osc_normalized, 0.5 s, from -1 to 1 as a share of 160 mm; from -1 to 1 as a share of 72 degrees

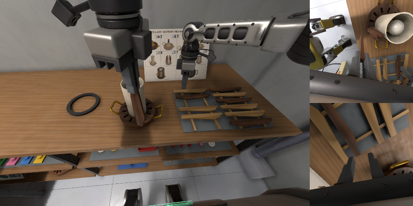R 510 -182 116, -13 0 -99, -95 29 13, 31. L 320 27 272, 0 0 -100, 90 -44 1, 7. Base. Head -5 48. Camera 119 -7 430, 67 -6 -74, -9 -100 0

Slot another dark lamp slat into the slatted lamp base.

[0.061, 0.038, -0.122, 0.013, -0.095, 0.197, 0.44, -0.007, 0.149, -0.017, -0.001, -0.002, -0.283, 1.00, 0.000, 0.000, 0.000, 0.000, 0.000]
